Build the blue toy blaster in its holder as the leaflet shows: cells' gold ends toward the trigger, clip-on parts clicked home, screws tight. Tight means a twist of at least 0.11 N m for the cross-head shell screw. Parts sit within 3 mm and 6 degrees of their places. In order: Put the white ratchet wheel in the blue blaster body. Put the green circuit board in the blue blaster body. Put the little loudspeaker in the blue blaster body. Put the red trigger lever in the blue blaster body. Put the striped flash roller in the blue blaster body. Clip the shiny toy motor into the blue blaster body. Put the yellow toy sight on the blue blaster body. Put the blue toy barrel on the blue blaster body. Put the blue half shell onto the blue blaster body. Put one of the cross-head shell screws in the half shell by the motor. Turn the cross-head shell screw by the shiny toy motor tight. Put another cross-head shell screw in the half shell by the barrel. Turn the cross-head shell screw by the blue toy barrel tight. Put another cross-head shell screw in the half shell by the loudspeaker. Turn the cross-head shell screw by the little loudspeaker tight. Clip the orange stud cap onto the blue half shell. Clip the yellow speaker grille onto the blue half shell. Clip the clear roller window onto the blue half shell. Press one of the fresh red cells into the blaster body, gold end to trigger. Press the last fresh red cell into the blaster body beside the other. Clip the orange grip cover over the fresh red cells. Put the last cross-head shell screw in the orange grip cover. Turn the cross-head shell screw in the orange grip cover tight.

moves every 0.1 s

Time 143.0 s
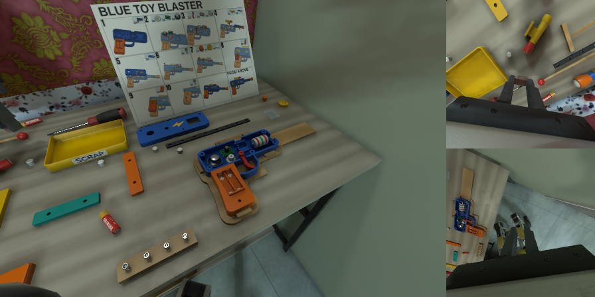C545 R582515284500600500589500454016e607478219 L385565330500600501406500533025e375532261 E512545

L536497494499517500500
L536496494499517500500
L536495494500517499500
L536496494500517499500
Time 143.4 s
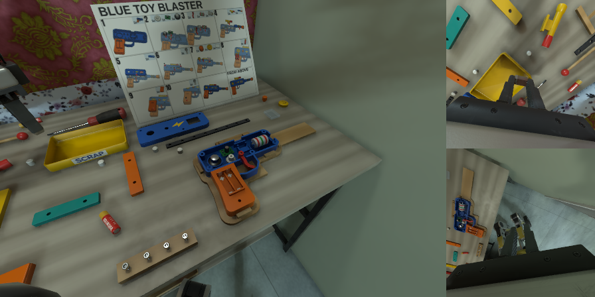C545 R582515284500600500589500454016e607478219 L401564327500600500417500556025e376531263 E512545

L536496494500516500500
L537496494500516500500
L536497493500517499500
L536497493499517499500
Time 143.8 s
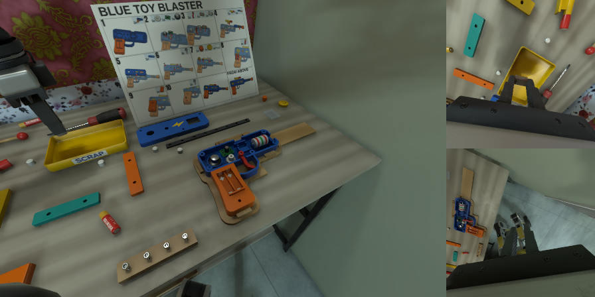C545 R582515284500600500589500454016e607478219 L417562324499600500435499576025e377529268 E512545

L536496493499517500500e506487514
L537496493500517500500e508485515
L537496494500516499500
L535497495500516499500
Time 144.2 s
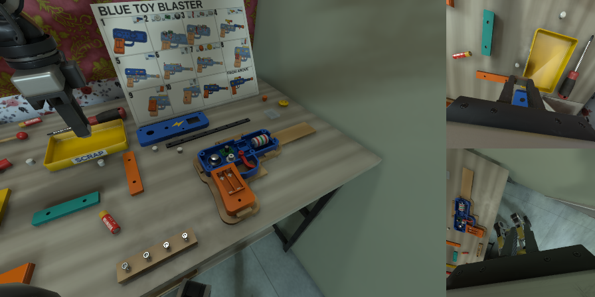C545 R582515284500600500589500454016e607478219 L433560321499600500456500590025e381522275 E512545

L534499497500517499500
L532501500500517500500
L530502501500516500500
L529502502500516499500
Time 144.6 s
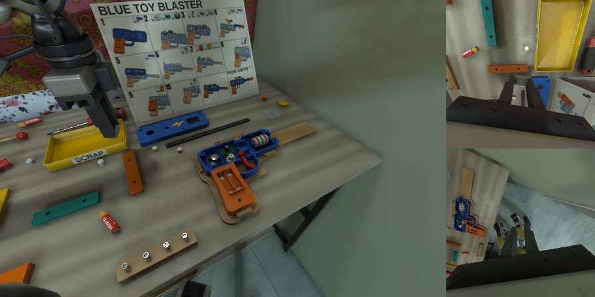C545 R582515284500600500589500454016e606477219 L447560321499600500480500598025e387517284 E512545

L529502503500517499500
L530502503500517500500e519487519
L530502503500517500500
L529501503500516500500
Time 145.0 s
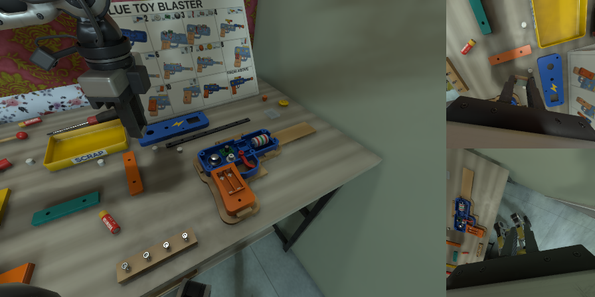C545 R582515284500600500589500454016e606477219 L460561322499600500506500600025e395512292 E512545

L529502503500516499500
L529502503500517499500
L529501502500517500500
L529501502500517500500
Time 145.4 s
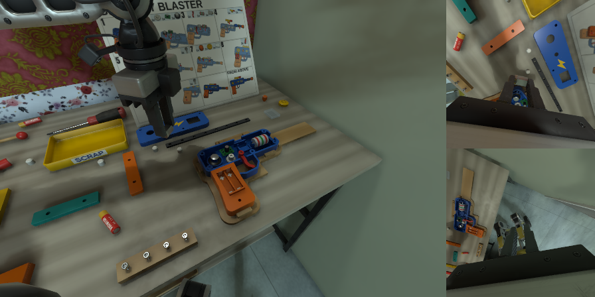C545 R582515284500600500589500454016e606477219 L473562323500600500532500595025e405510300 E512545

L530502502500516500500
L530503503500516499500
L530504503500517499500e526496513
L530503503501517500500
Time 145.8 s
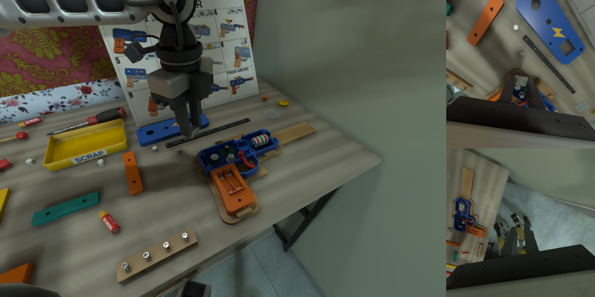C545 R582515284500600500589500454016e607477219 L487563324500600499555501584025e417508307 E512545

L530503503501517500500
L529504503500516500500
L529503503500516499500
L529502502500517499500
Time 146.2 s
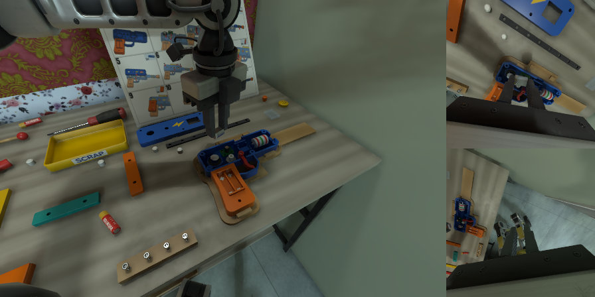C545 R582515284500600500589500454016e607478219 L500565325500600500574500567025e429509312 E512545

L529502502500517500500
L529502502500516500500
L523501501500512500500
L515501501501508500500
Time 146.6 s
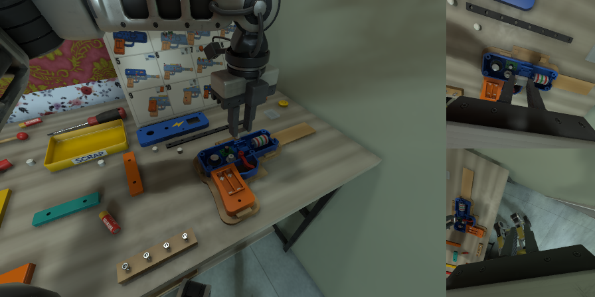C545 R582515284500600500589500454016e607478219 L512565326499600499588501548025e441510314 E512545

L507503500501504499500
L503506499
L500509500
L500511501
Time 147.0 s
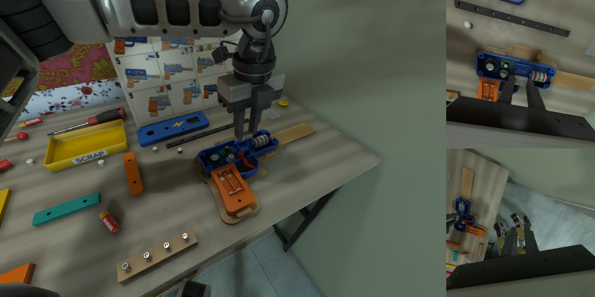C545 R582515284500600500589500454016e607478219 L514568326500600500589500545025e442512315 E512545

L500512501
L500511500
L500508500
L500505500
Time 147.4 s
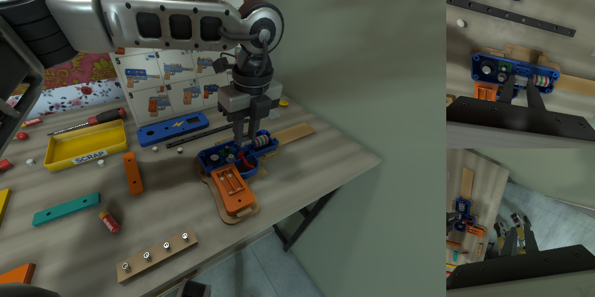C545 R582515284500600500589500454016e607478219 L514573326500600500589500545025e442514315 E512545

L500503500
hold
hold
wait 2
L501500500
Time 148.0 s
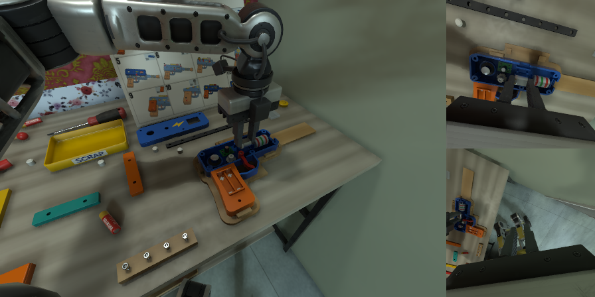C545 R582515284500600500589500454016e607478219 L514573326500600500589500545025e442514315 E512545

Le502497499
hold
hold
hold
L499501501
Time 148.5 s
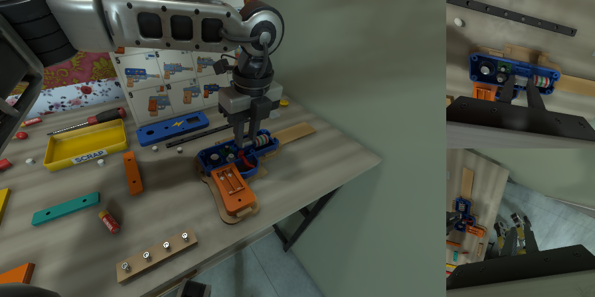C545 R582515284500600500589500454016e607477219 L514573326500600500589500545025e443513315 E512545

L499502501
L500503500
L500504500
L500503500
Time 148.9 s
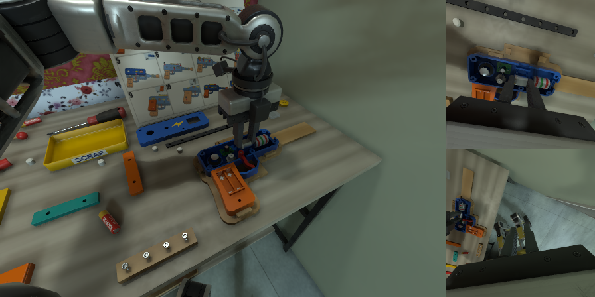C545 R582515284500600500589500454016e606477219 L514574327500600500589500545025e443514315 E512545

L500502500
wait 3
L500503500
L501504500
L500505500
L500504500
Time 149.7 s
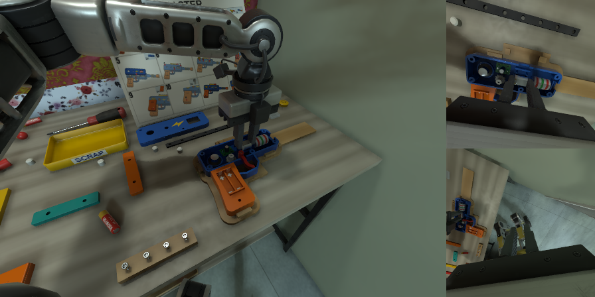C545 R582515284500600500589500454016e607477219 L514575327500600500589500545025e443514316 E512545

L500502500
L500502500
L500503500
L500503500
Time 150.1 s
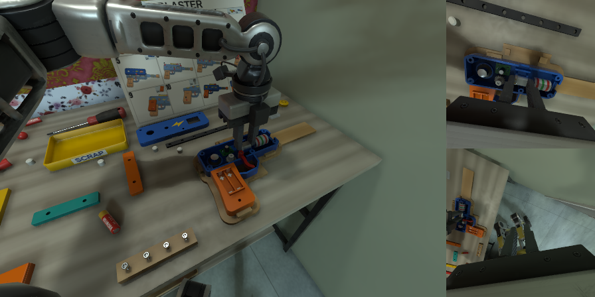C545 R582515284500600500589500454016e607477219 L514576327500600500589500545025e443515316 E512545

L500503500
L500503499
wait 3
L500504500
hold
hold
L500503500500500500515
L500502500500500500504
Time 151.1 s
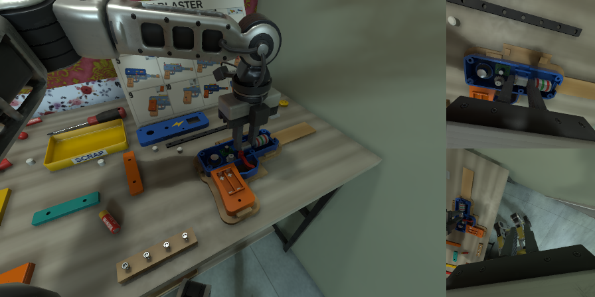C545 R582515284500600500589500454016e607477219 L514576326500600500589500545039e443515316 E512545

L502501501500500500495
L501501501500500500495
L500501500500500500500
hold
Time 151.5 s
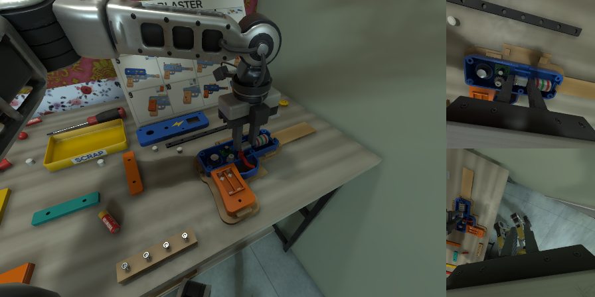C545 R582515284500600500589500454016e606477219 L514576327500600500589500545029e443515316 E512545

hold
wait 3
L500495500
L500489500
L500490500
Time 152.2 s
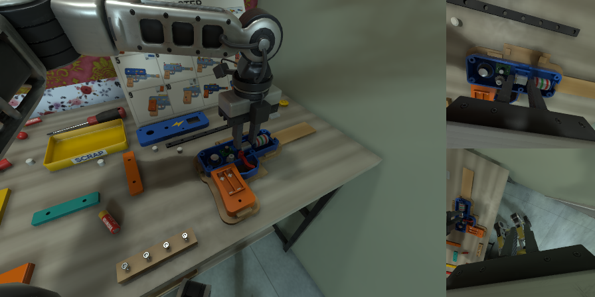C545 R582515284500600500589500454016e606477219 L514574327500600500589500545029e443514315 E512545

hold
hold
hold
L500489500500500500517
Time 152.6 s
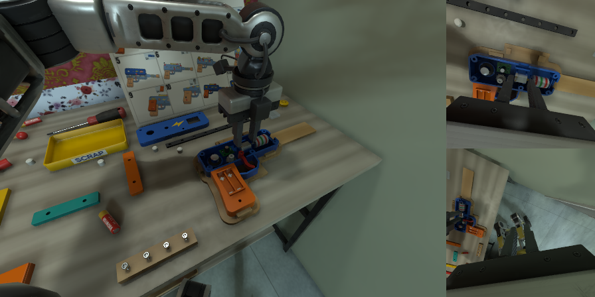C545 R582515284500600500589500454016e606477219 L514573326500600500589500545029e443513315 E512545

L497478499
L484479496500498500500
L469486494500497500500
L459492493500496500500e460494491
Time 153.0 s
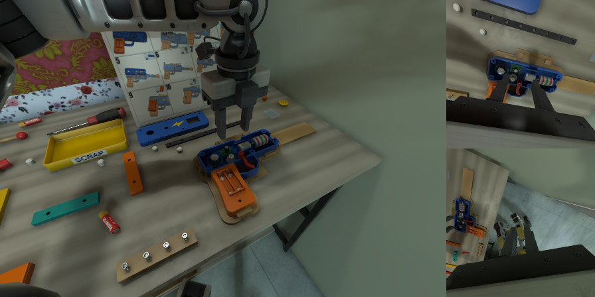C545 R582515284500600500589500454016e606477219 L504565325500600500588500548046e436510313 E512545

L455494492500496500500
L454496491499496500500
L454497491499496500500
L455497491500496501500
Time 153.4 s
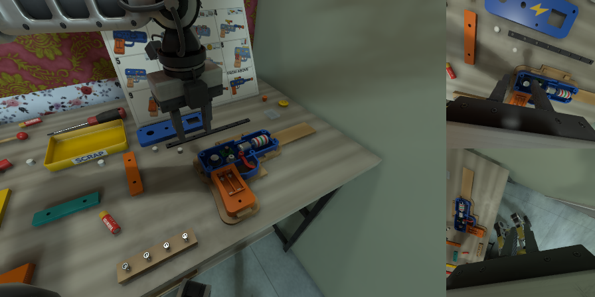C545 R582515284500600500589500454016e607478219 L484563321501600500585499553046e416511307 E512545

L456497490500496501500
L456497491499495500500e461505475
L455497493499495501500
L455497493500496501500
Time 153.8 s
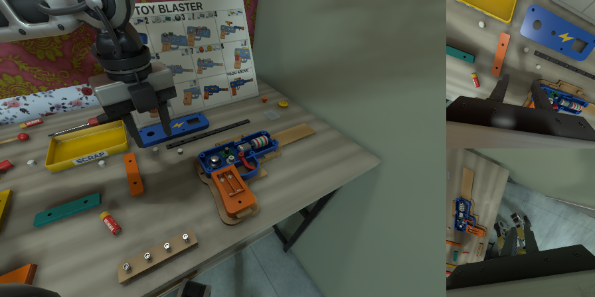C545 R582516284500600500589500454016e607478219 L465563317500600500581500559046e398514296 E512545

L456496492500496500500
L456496492500496500500
L455496492500496501500
L455497492499496501500
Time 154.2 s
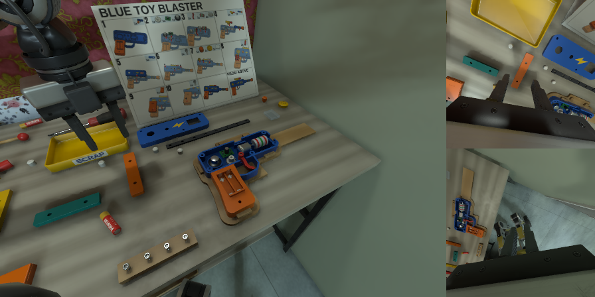C545 R582516284500600500589500454016e607478218 L445561313500600500577499564046e384521281 E512545

L455498493499495500500
L454500495499495499500
L454502496498495499500
L455503495498495499500
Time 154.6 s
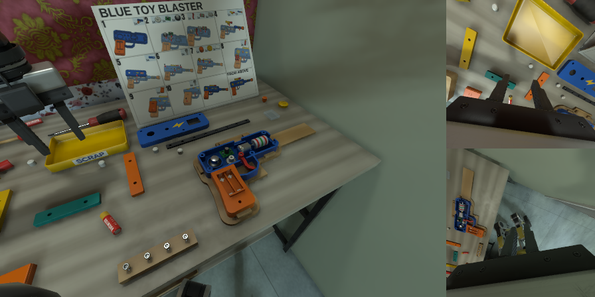C545 R582516284500600500589500454016e607478219 L425561311503600498572499570046e376530265 E512545

L456503495498495499500e493519471
L456503494498495499500e496519475
L456503495498495499500
L456502495499495499500e497508476
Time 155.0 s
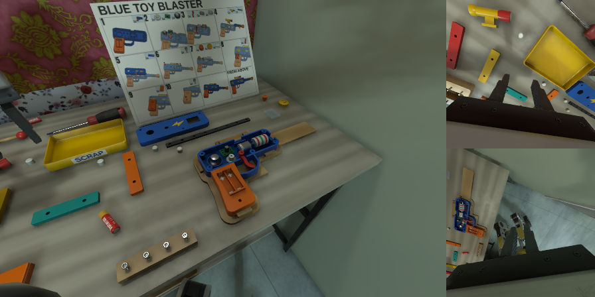C545 R582514284500600500589500454016e606477219 L405561308506600496566499575046e374536253 E512545

L455502494499495499500e498501477
L454502494498495499500e499496481
L455504496498496499500e499494483
L460513498499497499500e499492484
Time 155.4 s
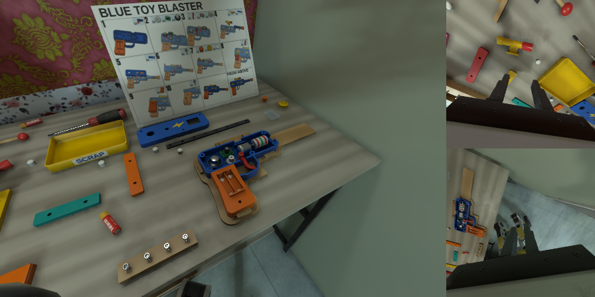C545 R582516284500600500589500454016e607478218 L385564306509599494561500579046e373537244 E512545

L465522499e499489485
L475521501e500489490
Re501499500 L485514502e500491495
L493508501
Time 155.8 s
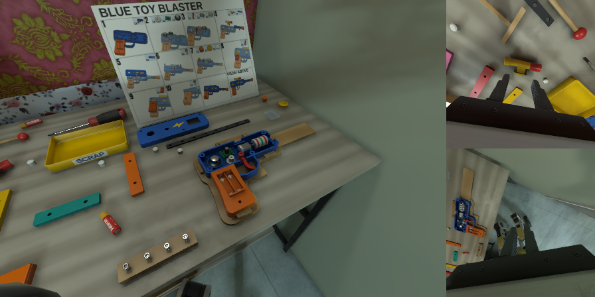C545 R582516284500600500589500454016e607478219 L376572306509599494560500580046e373532239 E512545

hold
hold
hold
L500502500501499502500
L500505499502499503500
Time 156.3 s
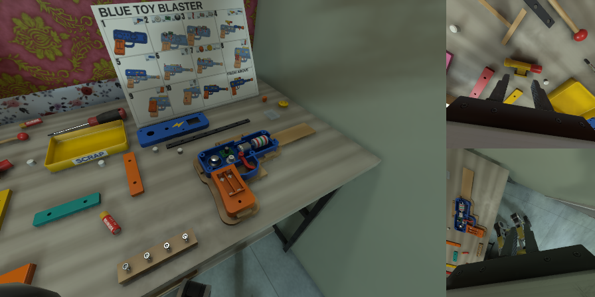C545 R582516284500600500589500454016e607478219 L375572306507600495560500580046e373532239 E512545

L501507498502500504500
L502508499503500505500
L502509499503500505500
L501509498503500504500
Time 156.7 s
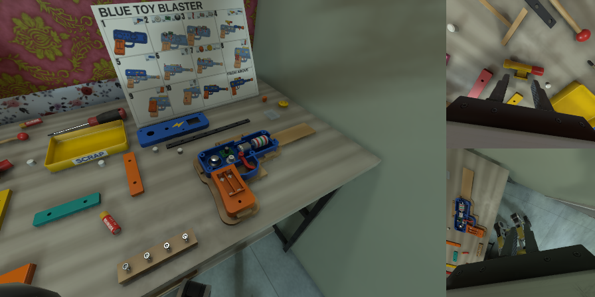C545 R582515284500600500589500454016e607478219 L376576306500600499560501580046e374532235 E512545

L501509499
L501509500
L500508500
L500505500
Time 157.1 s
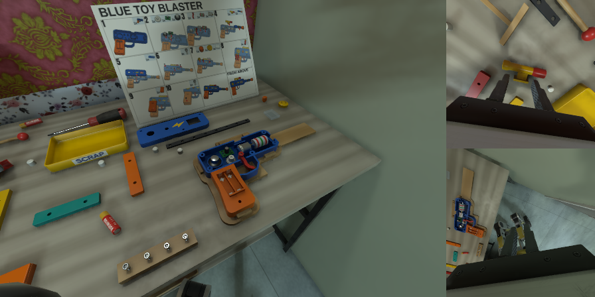C545 R582516284500600500589500454016e607478219 L376580305499600500560501580046e374532234 E512545

L500502500
hold
hold
L500500500500500500494
